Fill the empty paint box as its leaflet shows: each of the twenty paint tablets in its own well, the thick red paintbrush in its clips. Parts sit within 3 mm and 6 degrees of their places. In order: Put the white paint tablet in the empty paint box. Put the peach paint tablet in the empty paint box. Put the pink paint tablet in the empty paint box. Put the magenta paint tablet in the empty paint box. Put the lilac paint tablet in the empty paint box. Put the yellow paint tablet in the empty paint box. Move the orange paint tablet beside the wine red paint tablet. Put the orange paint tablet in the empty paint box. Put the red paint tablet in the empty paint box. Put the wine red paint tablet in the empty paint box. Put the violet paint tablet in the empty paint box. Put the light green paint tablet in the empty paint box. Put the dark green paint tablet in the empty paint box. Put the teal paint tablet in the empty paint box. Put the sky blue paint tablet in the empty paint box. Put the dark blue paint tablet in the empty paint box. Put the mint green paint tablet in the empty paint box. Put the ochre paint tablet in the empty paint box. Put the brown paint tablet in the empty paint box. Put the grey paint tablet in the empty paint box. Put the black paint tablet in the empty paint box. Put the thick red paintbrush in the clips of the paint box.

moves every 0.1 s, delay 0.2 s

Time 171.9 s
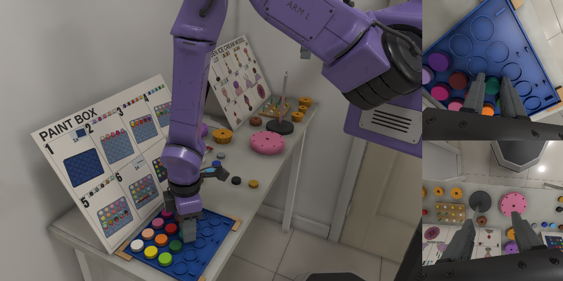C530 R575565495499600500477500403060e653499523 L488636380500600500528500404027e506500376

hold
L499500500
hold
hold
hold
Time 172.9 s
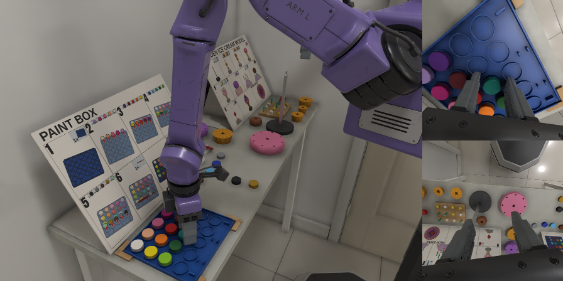C530 R574565495500600500477500403060e653499523 L487636380500600500528500404036e506500376

hold
L500494500
L500488502
L502482507500499500500
L504480514500498500500
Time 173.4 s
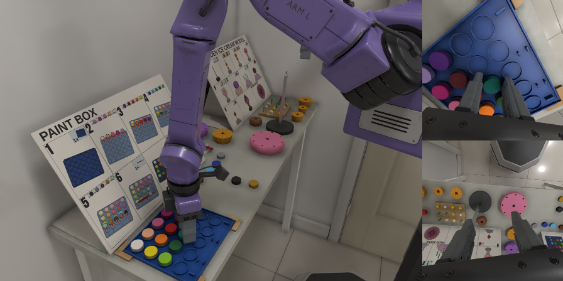C530 R574565495500600500477500403060e653499523 L487635380500600500528500404034e506499376

L506483526500494500500
L508488537500490499500e511490525
L510493546500487499500
L511495551500485500500
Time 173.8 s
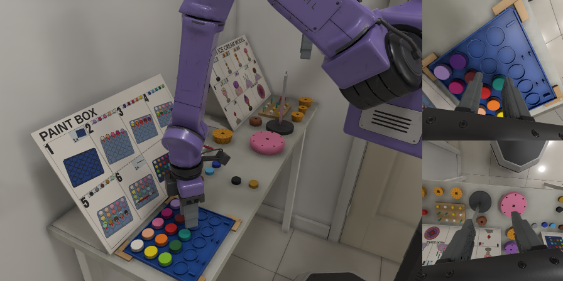C530 R574565494500600500477500403060e653499523 L489629386500600500533501406034e511494379

L512496554500483500500
L512498555500482500500
L512499555501482500500
L513500554501482500500
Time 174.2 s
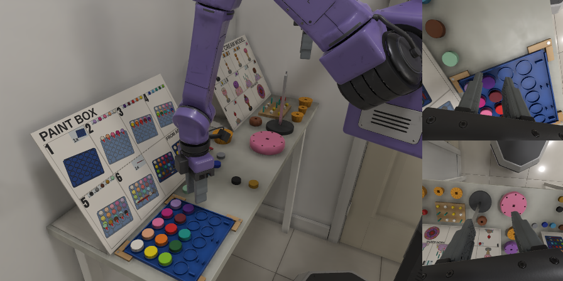C530 R574565495500600500477500403060e653499523 L493627405500600500551500414034e516492393

L513501554501483500500
L512503553500484500500
L510504550500486500500
L509505544501488500500
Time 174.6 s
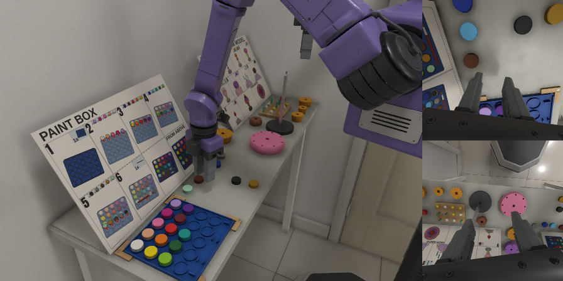C530 R574565495500600500477500403060e653499523 L497627425500600500569500428034e523494409

L508508537501492499500
L506512529
L504515519
L502514509
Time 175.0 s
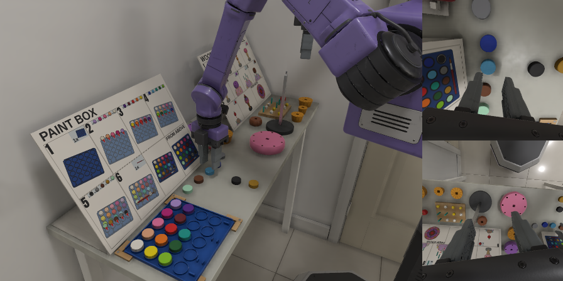C530 R574565495500600500477500403060e653499523 L501630440500600500578500438034e530498420

L501509503
hold
L500501499
hold
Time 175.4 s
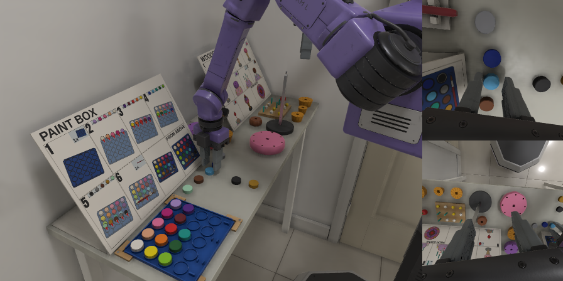C530 R574565495500600500477500403060e653499523 L501634444501600500578499438034e530503424

hold
L499501500
L499502500500500501500
L499505500
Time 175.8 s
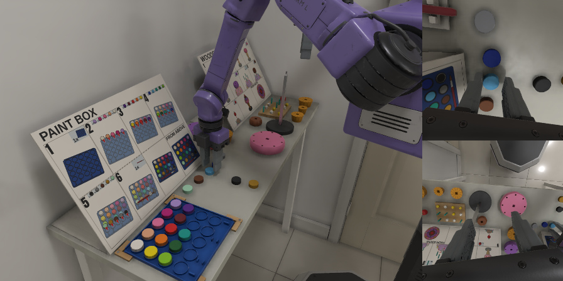C530 R574565495500600500477500403060e653499523 L501634444501600500578500438034e530503424

L500507500
L500507500
L500506500
L500504500
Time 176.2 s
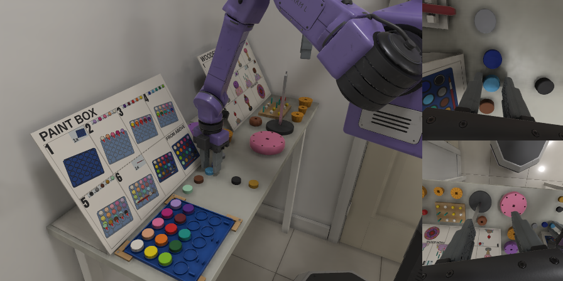C530 R574565495500600500477500403060e653499523 L501636444500600500578500438034e530504424

hold
hold
hold
L500500500500500500495
hold
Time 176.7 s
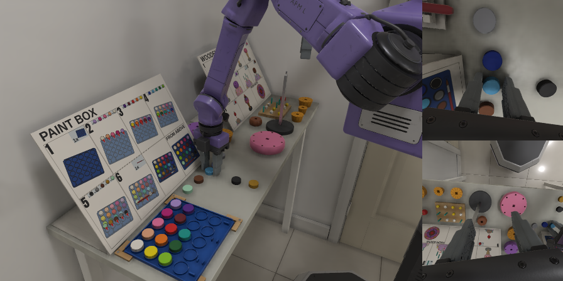C530 R574565495500600500477500403060e653499523 L501637444500600500578500438034e529506425

hold
L500500500500500500495
hold
hold
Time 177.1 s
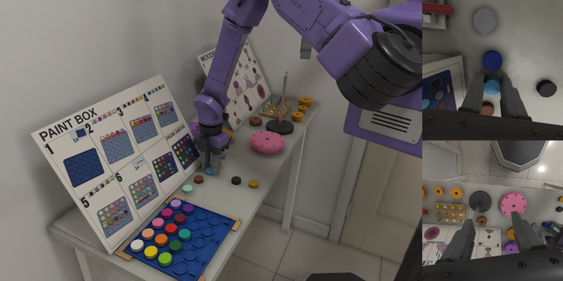C530 R574565495500600500477500403060e653499523 L501638444500600500578500438027e529506425

hold
L500500500500500500495
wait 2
L501493499
L501486498
L499479493500502500500
L497477485500504500500
L494479472500508500500
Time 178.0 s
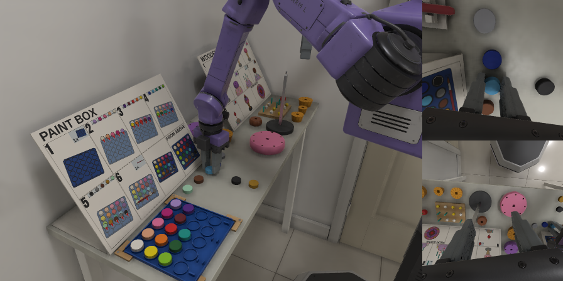C530 R574565495500600500477500403060e653499523 L501635444500600500578501438027e530504424

L492484461500512499500
L491490452500516499500
L490494447500518500500
L490498445499520500500
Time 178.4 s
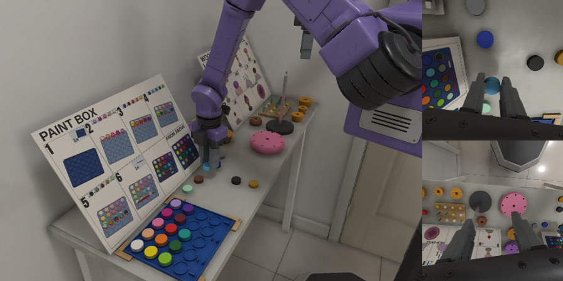C530 R575565495500600500477500403060e653499523 L500628435500600501572501431027e528496417

L490500445499520500500
L491502446499520500500
L492502447500519500500
L494504449499517500500
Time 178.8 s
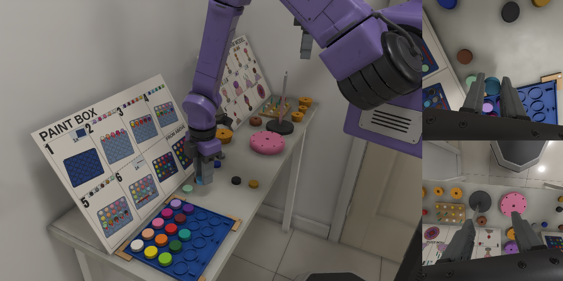C530 R574565495500600500477500403060e653499523 L496626416500600501554501416027e520492403

L494505452499515500500
L495510459499510500500
L495513468500506500500
L497516480
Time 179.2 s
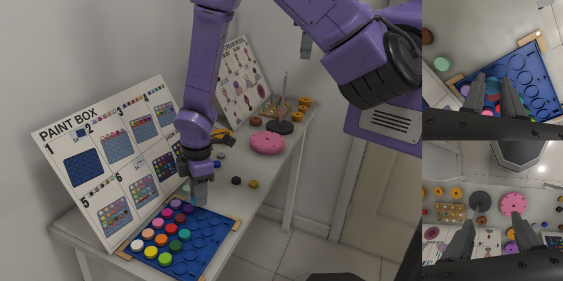C530 R574565494500600500477500403060e653499523 L493628397500600501533500406027e514492389

L498515490
L500511497
hold
hold
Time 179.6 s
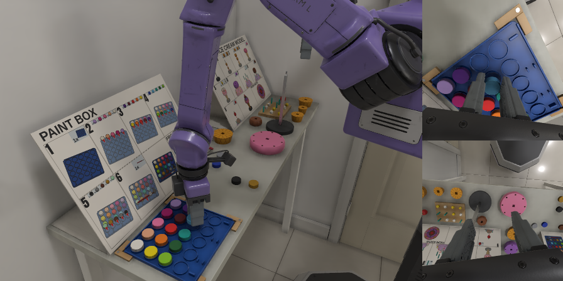C530 R574565494500600500477500403060e653499523 L492633388501600501528500404027e509496382

L500499500
hold
hold
L501501501
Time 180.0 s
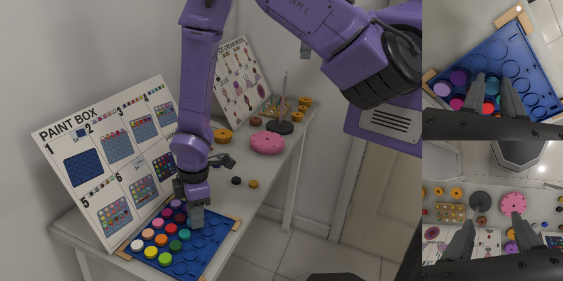C530 R574565495500600500477500403060e653499523 L492634388500600501528500404027e509497383

hold
L502503501
L501504500
L501505500
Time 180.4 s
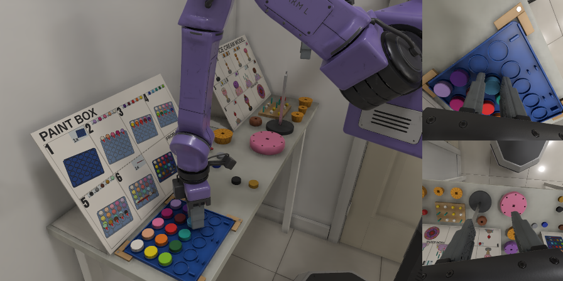C530 R574565495500600500477500403060e653499523 L492635388500600501528500404027e509497383

L500505500
L500504501
L501504500
hold
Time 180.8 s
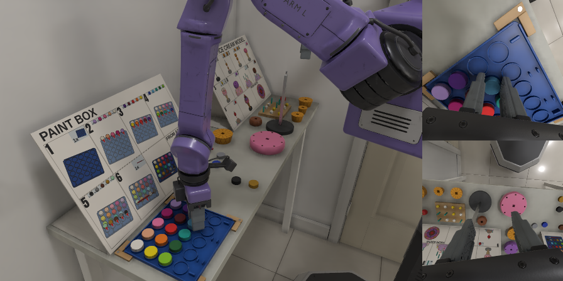C530 R574565495500600500477500403060e653499523 L492636388500600501528500404027e508499383

L501502500500500500500
L501501500
L501500500
hold
hold
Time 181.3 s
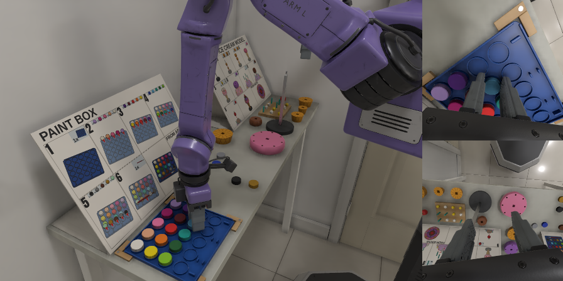C530 R574565495500600500477500403060e653499523 L492637388500600500528500404027e507499384

L501499500500500500514
L500499500500500500507
hold
hold
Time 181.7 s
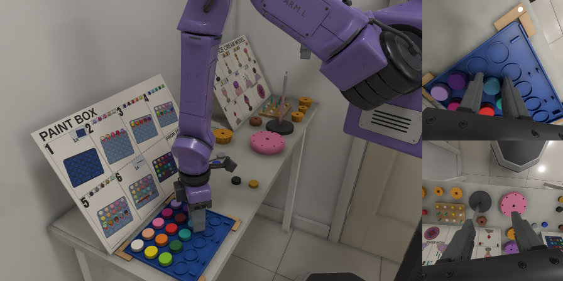C530 R574565495500600500477500403060e653499523 L493636388500600500528500404040e508499384

L500500500
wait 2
L500495501
L501489502
L502482508
L504479515500501500500
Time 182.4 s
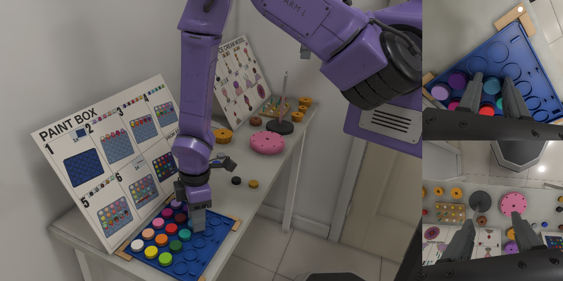C530 R574565495500600500477500403060e653499523 L492636388500600500528500404034e508499384

L507482527500503500500
L508486537500506500500
L511491545500508500500e514494527
L511494549500509500500
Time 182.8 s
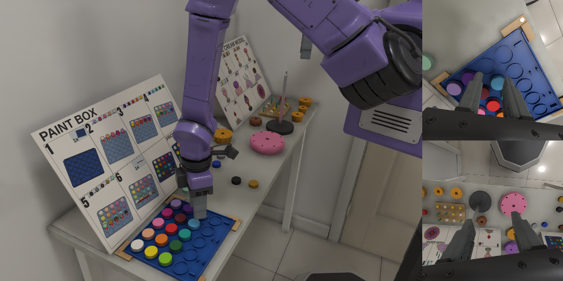C530 R574565494500600500477500403060e653499523 L494629393500600501527501404034e513493386

L512496551500510500500
L512497553500510500500
L512498555500510500500
L513501556500510499500
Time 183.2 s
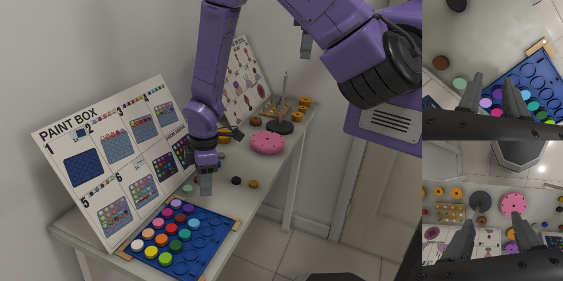C530 R574565495500600500477500403060e653499523 L498627410500600500516500401034e518491397

L513503554501510499500
L512504551501510500500
L511505548501509500500
L511506545500507500500
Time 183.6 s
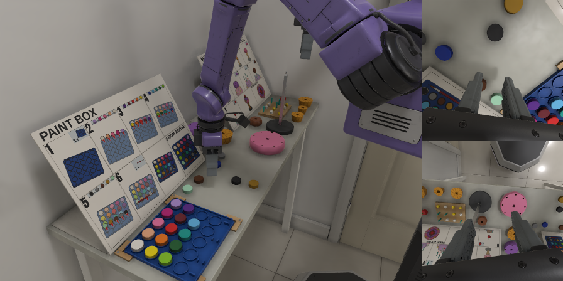C530 R574565495500600500477500403060e653499523 L502627431500600500504500400034e524494409

L510509539
L508512531
L505514519501501500500
L502513508
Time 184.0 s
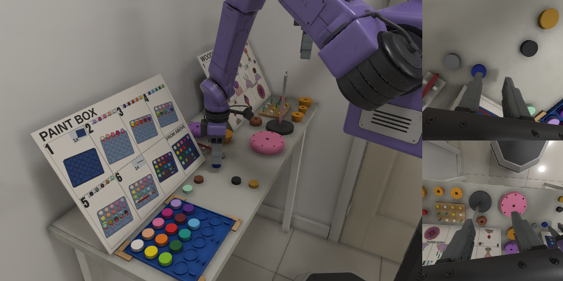C530 R574565495500600500477500403060e653499523 L506629447500600499494499400034e529498419

L500509501
hold
hold
hold
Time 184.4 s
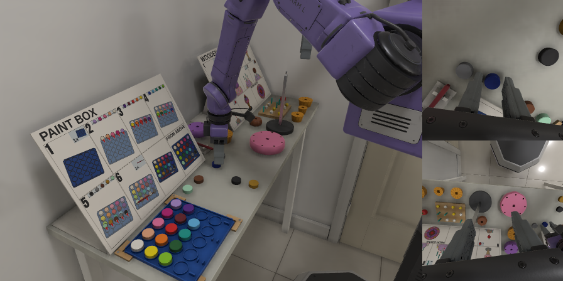C530 R574565495500600500477500403060e653499523 L507634452500600500494500400034e529503423

L500501500
L500503500
L500506500
L500507500
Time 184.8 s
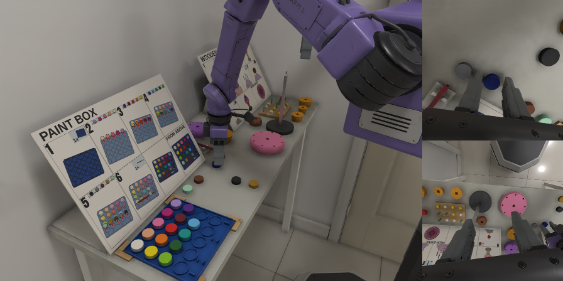C530 R574565495500600500477500403060e653499523 L507634452500600500494500400034e528503423

L500508499
L500506499
L500504499
L499502499
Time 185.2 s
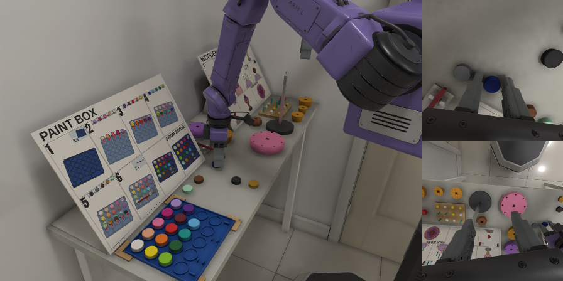C530 R574565495500600500477500403060e653499523 L507636452500600500494500400034e528505423

hold
hold
hold
L500500500500500500495
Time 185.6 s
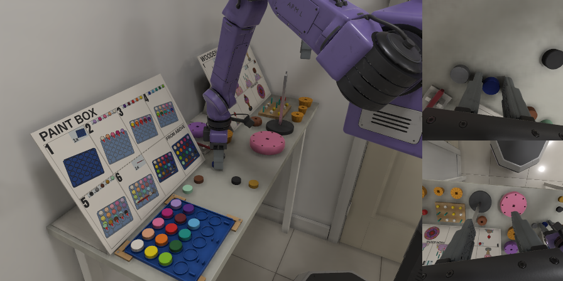C530 R574565495500600500477500403060e653499523 L507638452500600500494500400034e527506424

hold
L500500500500500500495
hold
hold
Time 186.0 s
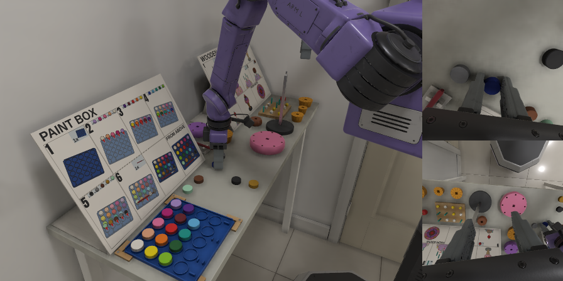C530 R574565495500600500477500403060e653499523 L507638452500600500494500400027e527506424

L501500500500500500495
hold
hold
L500500500
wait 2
L500493500
L499487499
L498479494500499500500
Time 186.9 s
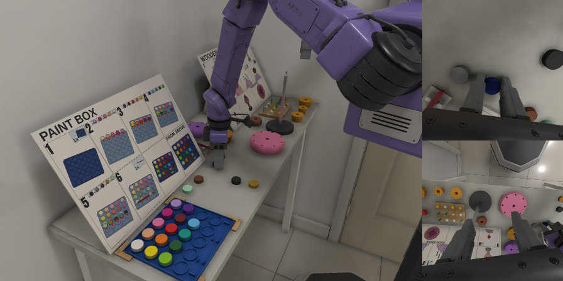C530 R574565495500600500477500403060e653499523 L507638452500600500494500400027e527506424

L498476486500497500500
L496478473500495500500
L494484462500493500500
L492490452500491499500
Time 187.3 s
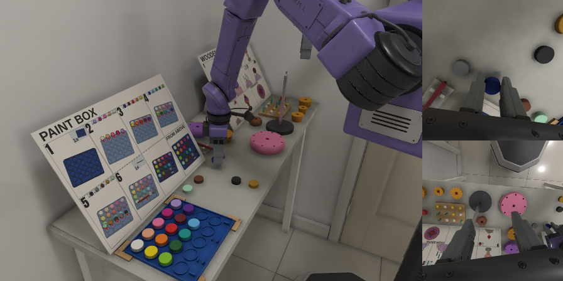C530 R574565495500600500477500403060e653499523 L507631450500600500495500400027e529500421

L490494448500489499500
L490495444499489500500
L490495444499489500500
L489497445499489500500
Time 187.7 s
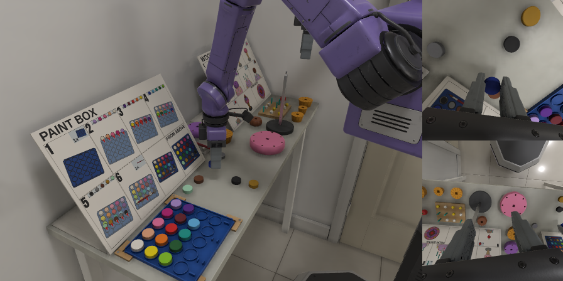C530 R574565495500600500477500403060e653499523 L504626434500600501506501400027e525494411

L488501448499489500500
L490505449499490500500
L492507453500491500500
L494511459500494500500
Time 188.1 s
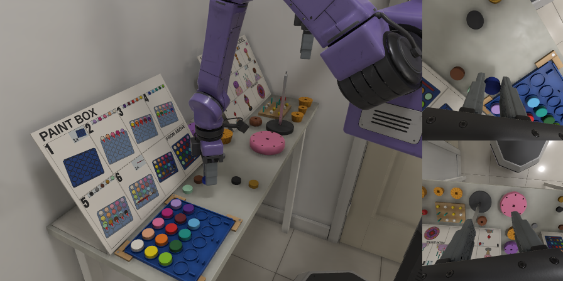C530 R575565495499600500477500403060e653499523 L500625414500600501520501402027e520490400

L495515468
L496517480
L497516491499499501500
L498511498
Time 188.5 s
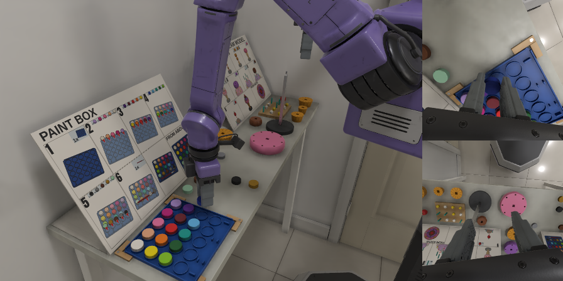C530 R574565494500600500477500403060e653499523 L497629398501600501528501404027e514492390

L500505500
hold
hold
hold
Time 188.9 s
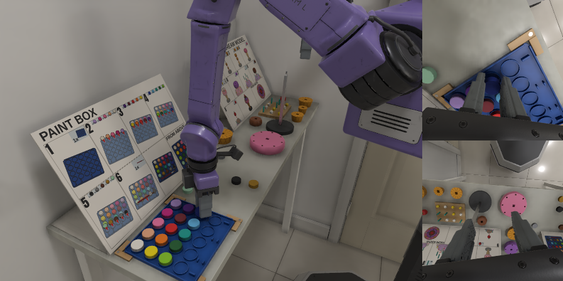C530 R574565495500600500477500403060e653499523 L496634396500600500529500404027e511496391

L501501501
L501503502
L501504501
L501505501
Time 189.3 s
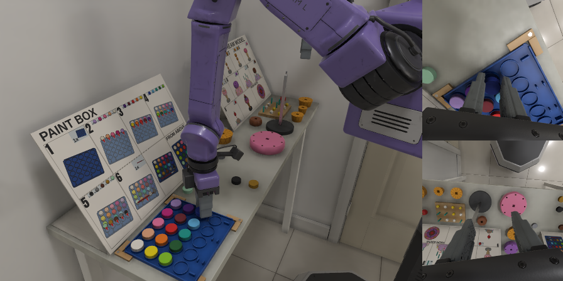C530 R574565494500600500477500403060e653499523 L497634396500600500529500404027e511496391

L500505500
L500505501
L500504500
L500503501
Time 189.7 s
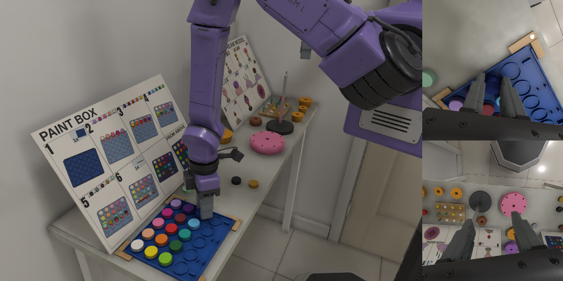C530 R574565495500600500477500403060e653499523 L497636396500600500529500404027e510498392

hold
L500501500
L501500500
L501499499
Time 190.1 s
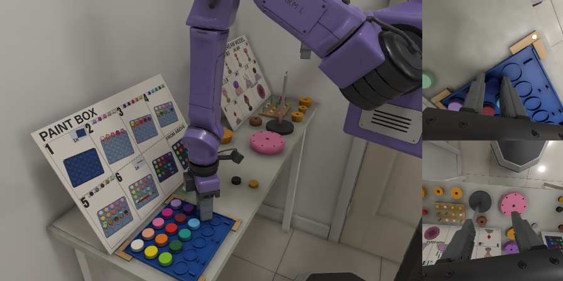C530 R574565495500600500477500403060e653499523 L497637397500600500529500404027e510499392

hold
hold
hold
L500500500500500500515
L500500500500500499507
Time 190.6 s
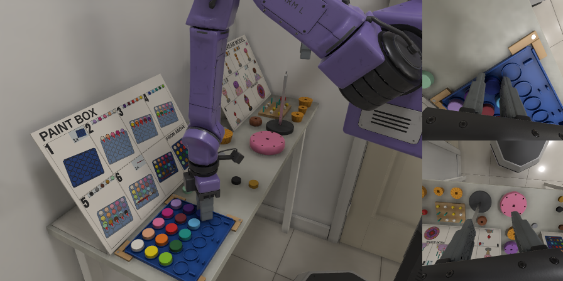C530 R574565495500600500477500403060e653499523 L497636396500600500529500404027e510499392

hold
hold
hold
hold
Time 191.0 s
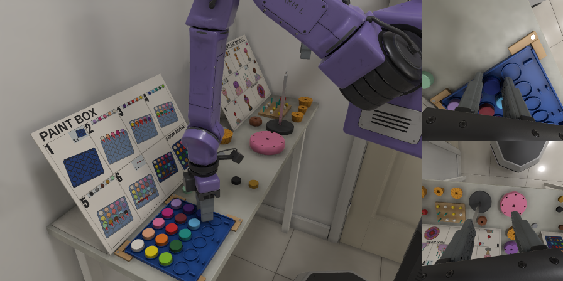C530 R574565495500600500477500403060e653499523 L497636396501600500528500404034e510499392

L500491501
L498483503
L495476514
L491477526
L485482540e513492515
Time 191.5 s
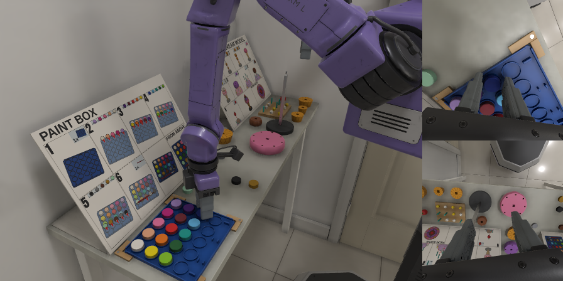C530 R574565495500600500477500403060e653499523 L497634397500600500529500404034e511496391

L480490548
L479500550
L480509546
L487516531
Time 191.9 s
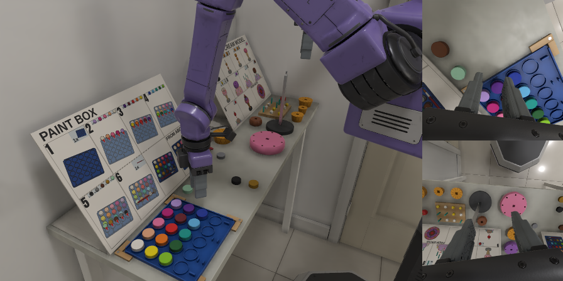C530 R575565495500600500477500403060e653499523 L492627409500600500529500404034e516493396

L493519516
L499514504
hold
L500501500
